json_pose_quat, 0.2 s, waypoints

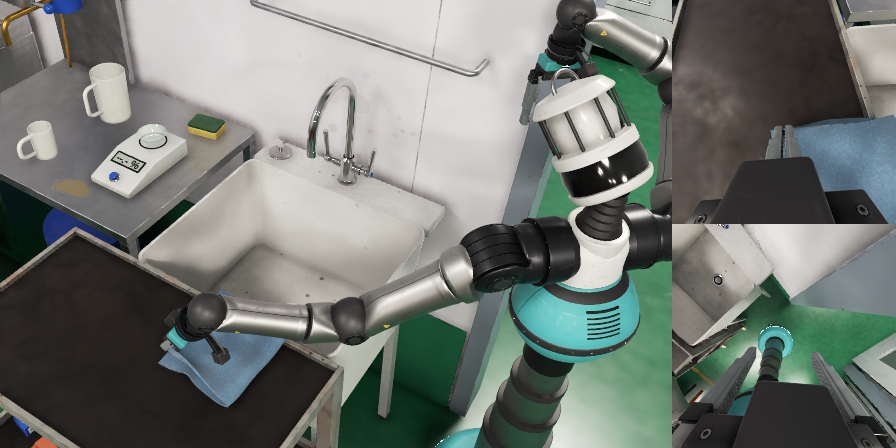R 334 -61 1287, 0 0 -100, 0 -100 0, 80. L 196 749 928, 42 36 -83, 70 -71 4, 3. Camera -708 677 2072, 70 -21 -68, -24 -97 4
{"right": {"position": [0.334, -0.061, 1.287], "rotation": [0.000, -1.000, 0.001, -0.001], "gripper": 0.080}, "left": {"position": [0.196, 0.749, 0.928], "rotation": [0.092, -0.883, -0.369, -0.275], "gripper": 0.003}}

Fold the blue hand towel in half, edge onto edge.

{"right": {"position": [0.334, -0.061, 1.288]}, "left": {"position": [0.190, 0.761, 0.914], "rotation": [0.078, -0.874, -0.373, -0.300], "gripper": 0.000}}
